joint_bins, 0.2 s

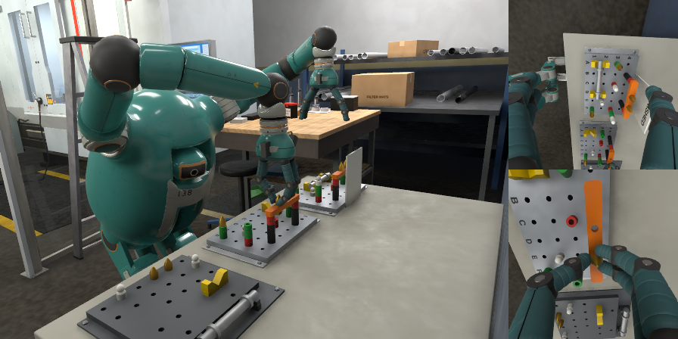R joints 139 57 -105 99 115 -75 63, 503 -104 105, 3 -1 -100, 100 0 3, 5, tips 0 -11 145, 12 10 146, -12 13 146. L joints 137 97 -86 109 -63 104 43, 416 333 226, 0 0 -100, 100 -1 0, 126, tips 0 75 145, 12 -74 147, -12 -74 147. Torso joints 406. Base. Camera 908 -757 390, -56 78 -27, 82 57 -4

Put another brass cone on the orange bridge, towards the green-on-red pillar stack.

128 128 128 128 128 128 128 18 128 119 131 128 134 130 128 136 129 128 128 128 128 128 128 128 255 128 128 128 128 128 128 128 128 128 128 128 128 128
